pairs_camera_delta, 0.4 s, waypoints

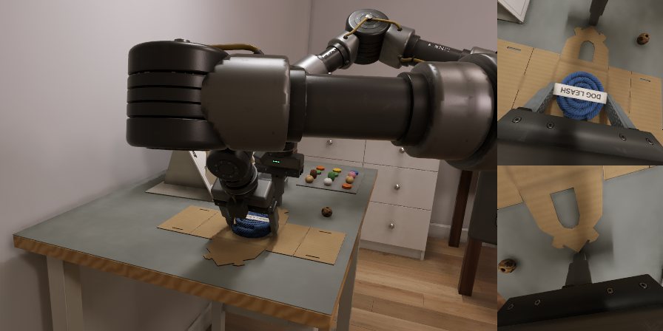R 70 86 1003, -2 95 30, -93 -13 33, 0. L 7 117 837, 17 66 73, 93 13 -34, 87. Camera 346, 4 -97 -25

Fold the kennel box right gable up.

R: position x=-2 y=+2 z=-2 rotation rx=+0.0 ry=+0.0 rz=-0.1 | L: position x=+0 y=+8 z=+2 rotation rx=-0.1 ry=+0.0 rz=+0.0 grip=-5
